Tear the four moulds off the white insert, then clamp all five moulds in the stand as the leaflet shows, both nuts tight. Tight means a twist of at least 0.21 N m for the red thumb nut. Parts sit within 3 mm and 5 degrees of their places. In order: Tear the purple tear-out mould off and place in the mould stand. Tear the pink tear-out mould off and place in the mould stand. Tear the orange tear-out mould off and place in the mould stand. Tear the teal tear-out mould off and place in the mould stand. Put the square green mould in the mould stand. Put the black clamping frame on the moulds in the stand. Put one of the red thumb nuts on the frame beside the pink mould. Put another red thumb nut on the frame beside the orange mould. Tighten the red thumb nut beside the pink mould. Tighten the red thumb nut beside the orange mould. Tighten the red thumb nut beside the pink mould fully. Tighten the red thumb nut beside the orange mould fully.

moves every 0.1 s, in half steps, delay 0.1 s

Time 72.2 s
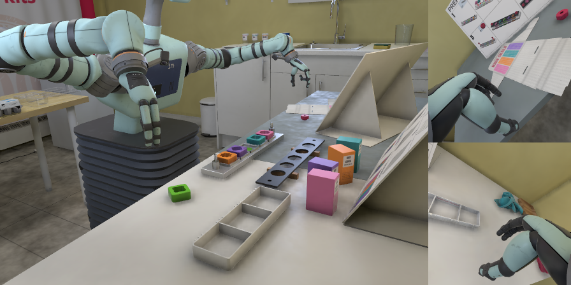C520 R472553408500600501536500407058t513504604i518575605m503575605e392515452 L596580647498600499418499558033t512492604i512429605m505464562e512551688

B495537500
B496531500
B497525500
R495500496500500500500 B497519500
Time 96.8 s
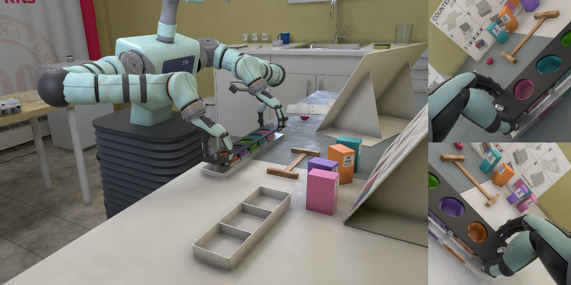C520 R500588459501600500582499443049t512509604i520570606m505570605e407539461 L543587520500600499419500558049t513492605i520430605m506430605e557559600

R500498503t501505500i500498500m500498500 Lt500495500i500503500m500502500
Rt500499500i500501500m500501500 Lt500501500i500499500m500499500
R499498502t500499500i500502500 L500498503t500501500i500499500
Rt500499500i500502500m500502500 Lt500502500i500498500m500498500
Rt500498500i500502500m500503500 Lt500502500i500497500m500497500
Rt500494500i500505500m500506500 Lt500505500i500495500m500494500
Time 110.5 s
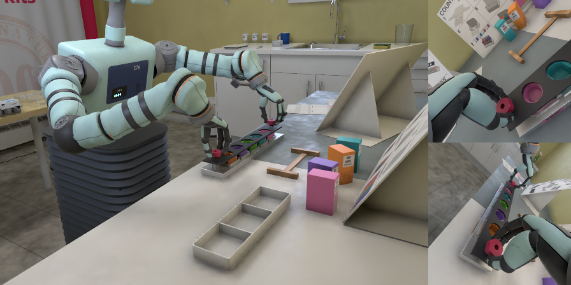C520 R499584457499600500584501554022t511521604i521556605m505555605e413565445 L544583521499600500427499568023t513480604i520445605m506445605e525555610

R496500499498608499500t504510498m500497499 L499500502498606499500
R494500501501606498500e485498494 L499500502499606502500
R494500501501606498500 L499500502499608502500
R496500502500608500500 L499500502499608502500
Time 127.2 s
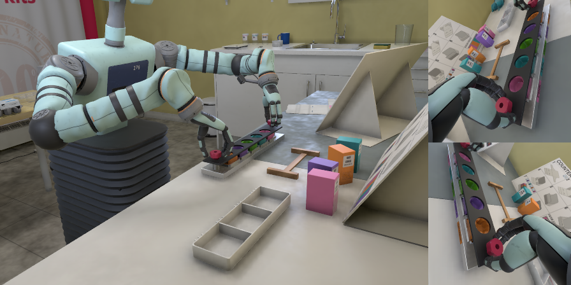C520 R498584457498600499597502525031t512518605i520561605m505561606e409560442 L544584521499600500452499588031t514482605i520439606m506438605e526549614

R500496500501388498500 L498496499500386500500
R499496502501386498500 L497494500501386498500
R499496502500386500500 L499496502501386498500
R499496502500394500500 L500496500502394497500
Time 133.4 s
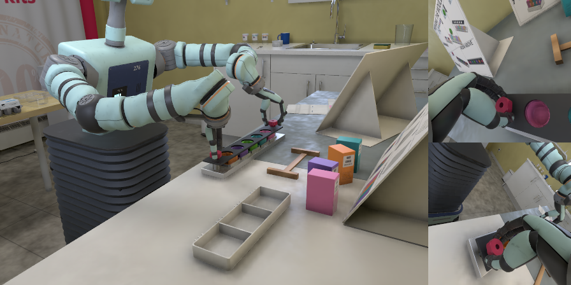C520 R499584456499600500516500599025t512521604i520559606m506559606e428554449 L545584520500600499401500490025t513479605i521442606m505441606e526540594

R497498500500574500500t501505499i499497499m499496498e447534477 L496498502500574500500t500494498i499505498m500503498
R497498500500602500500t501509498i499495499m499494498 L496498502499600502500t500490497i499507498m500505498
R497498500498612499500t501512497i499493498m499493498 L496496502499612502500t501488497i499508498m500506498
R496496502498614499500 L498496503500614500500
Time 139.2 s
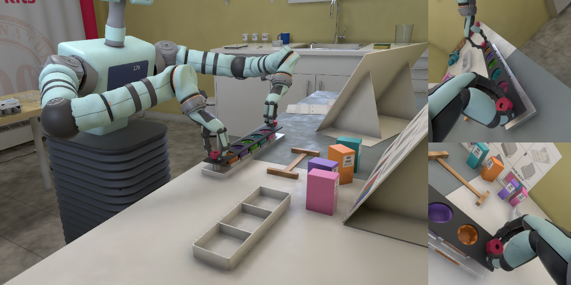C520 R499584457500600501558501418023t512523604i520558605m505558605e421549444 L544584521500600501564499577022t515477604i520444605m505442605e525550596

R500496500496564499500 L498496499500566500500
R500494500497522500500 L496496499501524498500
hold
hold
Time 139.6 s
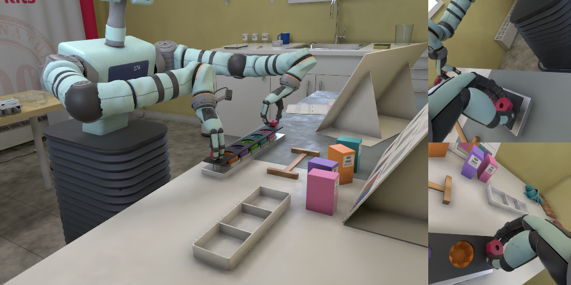C520 R500584457500600500521500402023t512522604i519557605m505557605e427544447 L544584521500600500589500545022t514477604i520444605m505442605e523547586

R497496500500490500500t502509498i500497499m500496499 L497496498500490500500t497492498i499503499m500505498
R497496500500478500500t501503500i500499500m500499500 L496496495500478500500t499497500i500501500m500502500
R497496500500468500500t500499500i500501500m500501500 L495496497500468500500t500501500i500499500m500499500
R497496500500454500500t499498500i500501500m500501500 L497496498500454500500i500498500m500498500
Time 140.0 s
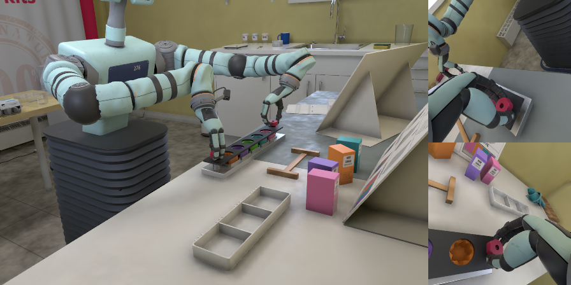C520 R499584457500600500532500405024t513521604i520558605m505558605e424547445 L544584521500600500584500555024t514479605i520444605m505442605e524549591

R497498500502426501500t499498500i500502500m500502500 L497498498502426501500t500500499i500497500m500497500
R496498502502400501500t499498500i500502500m500502500 L494498501500400500500t501501500i500497500m500497500
R494498501500390500500m500502500 L493496503498388499500
R494496501500386497500 L496496502497386500500t502500500
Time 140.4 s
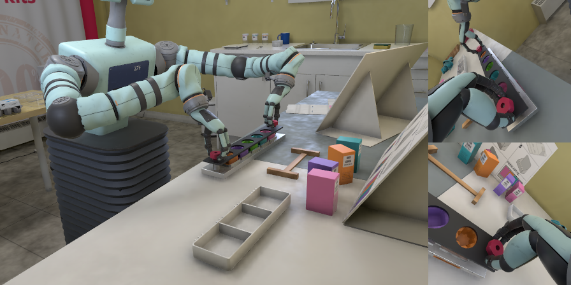C520 R499584458499600501581501442028t512519605i520560605m505560605e411554441 L544584520500600502535498593029t513482604i520441605m505439605e526551609

R497496498501386498500t500499500 L496498502497386500500
R498498496501386498500e492524504 L496498499497386500500t499500500i500499500
R498498499503386500500 L497496498497388500500
R498498499502388501500 L498496499500388500500t498501500
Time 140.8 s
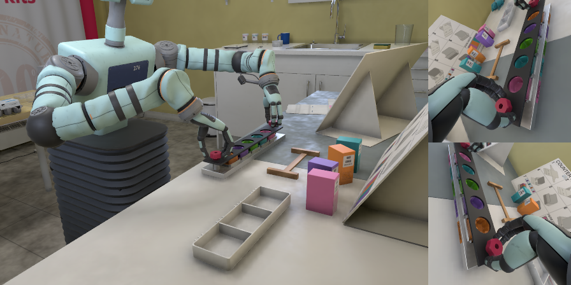C520 R498584457499600499597501525030t512518605i520561605m505561605e408558441 L544584520499600501451499587030t514482604i520440605m505439605e527545613

R500496500500388500500 L497496500501386498500
R499496502501386498500 L499496502501386498500
R498496503500386500500 L500496500501386498500
R499496502500394500500 L498494499502394497500m500501500
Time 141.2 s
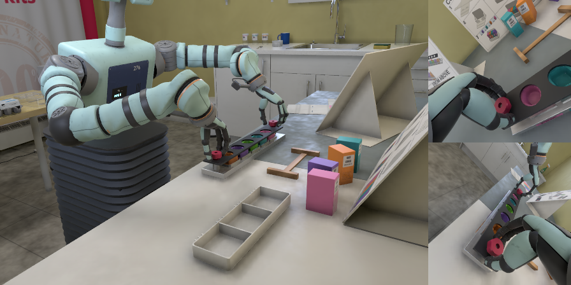C520 R499584456500600500543500590031t512518605i520561605m505561605e424555447 L544584520498600499402498519031t513482604i520439605m505438605e526539598

R499496502499436502500 L497492500502434497500
R498496503497478500500
L498494503503496500500
L498496503
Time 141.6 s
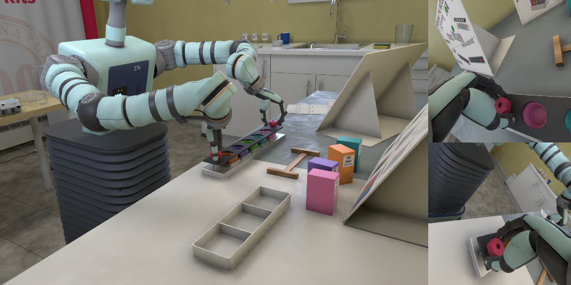C520 R499584456500600500504500600030t512518605i520561605m505561605e431552451 L544584519500600499402500479031t513482604i520439605m505438606e524535590

Lm500502499
R499496502t501500500
hold
R498496503500506500500t501506500i500495500m501495500 L498496503500506500500t500495500i500505500m500501500
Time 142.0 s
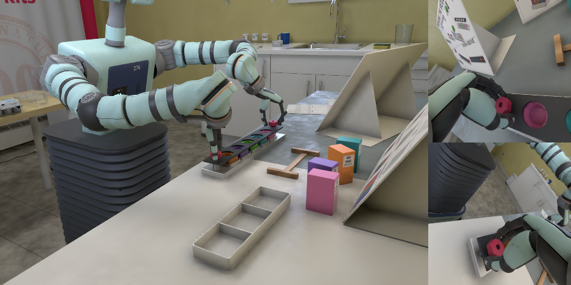C520 R499584456500600500504500600030t512518605i520561605m505561605e432551451 L545584519500600500402500479031t513482604i520439605m505439605e524535590

R496496502499516502500t500505500 L498498503500514500500
R496496502500526500500t500505500i500495500 L496498502500526500500i500505500m500500501
R496498502500536500500t500502499i500499499m500499499 L497496500500538500500t499500500i499501500m500501500
R497498500500560500500t501507498i500497499m499497498 L497498500500558500500t500497499i499503499m500502499
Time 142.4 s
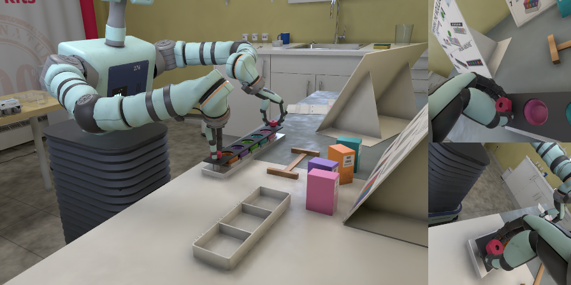C520 R499584457500600500519500598025t512521605i520558606m506559606e427554448 L544584520500600500400500494025t513478604i521442606m505438606e526537594

R497498500500590500500t502512497i499496499m499495498 L496498502499588502500t500493498i499505498m500505498
R497498500498608499500i499495499m500494498e425530471 L497498505499608502500t501489497i499506498m500506498
R497496500500614497500i499494498m500493498 L499496504498614499500
R497496500500614497500 L499496504498614499500i499506499m500506499
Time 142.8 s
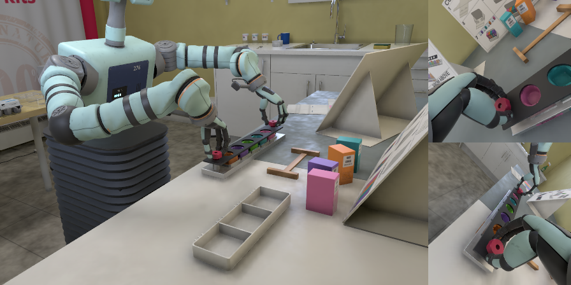C520 R499584457498600499578502563023t513523604i520558605m505559605e411558442 L544584520499600501419499559022t514476604i520443605m505440605e527545610

R499498502501612498500 L500496503499614502500
R499498502501612498500i499494499 L503496502499612502500t499491498
R499496502500614497500e519488504 L502496501499612502500
R499498502500614497500 L503498500498612503500
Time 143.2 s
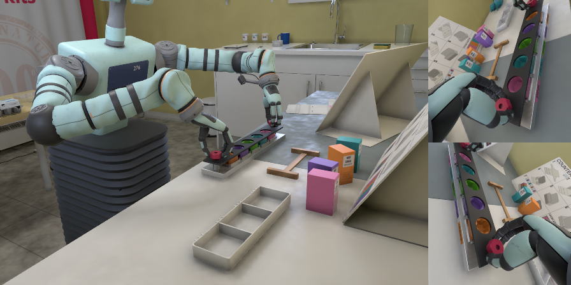C520 R499584457498600500598502481023t513523604i521558605m505559605e408555440 L544584520500600502493498600022t515477604i520444605m505441605e526550612

R500498500498614499500 L501498498498614503500
R500498500497614500500 L500498500499614502500
R500498500497614500500 L500498497500614500500t497489497i500504499m500503499
R498496499497588500500 L498496496500588500500
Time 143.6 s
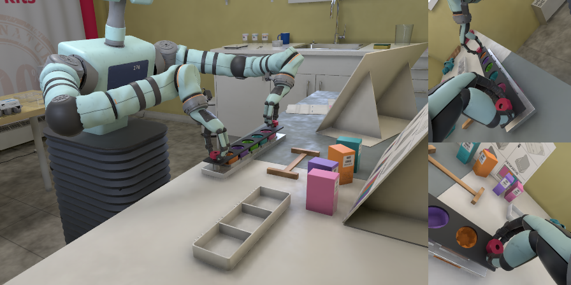C520 R499584458500600501548501412022t513523604i521557605m505558605e423548445 L545584521500600500572500570022t515477604i520444605m505442605e524549592

R498494499497540500500 L495496497500542500500
Lt495490497
R497496500
R497496500500500500500
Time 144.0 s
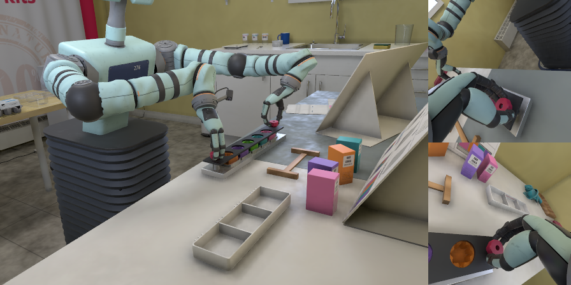C520 R500584457500600499521499402022t512522604i520557605m505558605e427544447 L545584521500600500589500546022t515478604i520445605m505442605e522547586

hold
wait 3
R496496499
hold
hold
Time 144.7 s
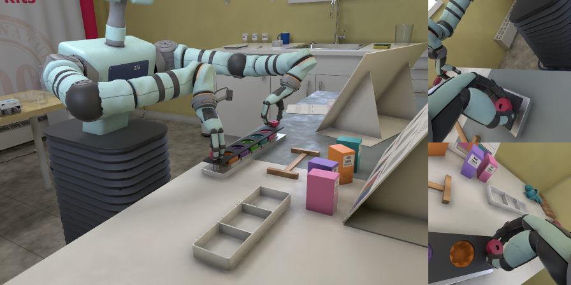C520 R499584457500600499521499402022t513522604i520557605m505558605e427544447 L545584521500600500589500546022t514478604i520445605m505442605e522547586

R497496498500490500500t501507498i499497499m500497499 L497496498502490501500t497492498i499502500m500502499
R497496498500480500500t500502500i500499500m500499500 L500496497502480501500t499497500i500501500m500501500
R497498498500468500500t500499500i500501500m500501500 L498496499500468500500t500501500i500499500m500499500
R498498499502454501500t499499500i500501500 L497496500500454500500t501502500
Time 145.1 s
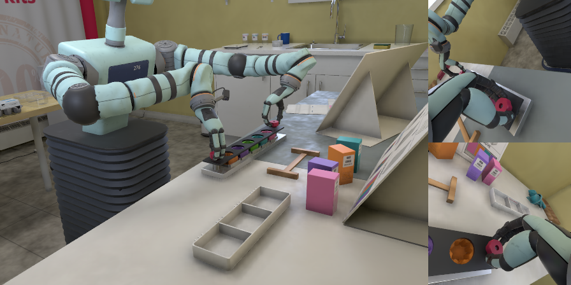C520 R499584457500600500536500407025t514520605i520557605m505558605e424547445 L545584520500600501581500558024t513478605i521444605m506441605e524548590

R497498500502428501500t499499500i500502500m500503500 L497496500500426500500t501502500i500498500m500498500
R496498502501400498500t499499500i500503500 L497498500500400500500t501502500i500498500m500498500
R494496501501388498500 L496496502500388500500
R496496499501386498500m500500499 L496496502497386500500i500499500
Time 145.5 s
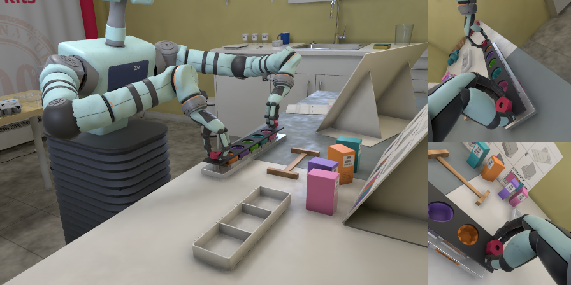C520 R499584457499600500587501451029t513519605i520560605m505561605e411554441 L545584520500600502525498597028t514481604i521441605m506438605e526550608

R497498498501386498500t500498500m500499500 L496496502497386500500m500501500
R498498499501386498500m500500501 L496498502497386500500
R498496499501386498500t500499500m500500501 L497498500498386499500
R500496500503386500500e548518519 L497498500498386499500i499501499m500502499
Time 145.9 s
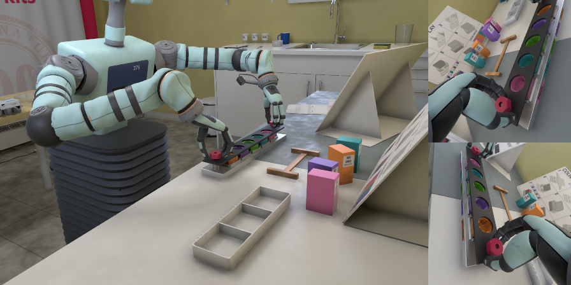C520 R498584456499600499594501535031t513518605i520561605m505561606e407557441 L545584520499600501442499582029t514481604i521440605m506438605e527544613

R500496500503388500500 L498496499498386499500
R499496502501386498500 L500496500500386500500m500503499
R499496502500386500500 L499494502501386498500
R500496503499394502500 L496494502501394498500i499501500
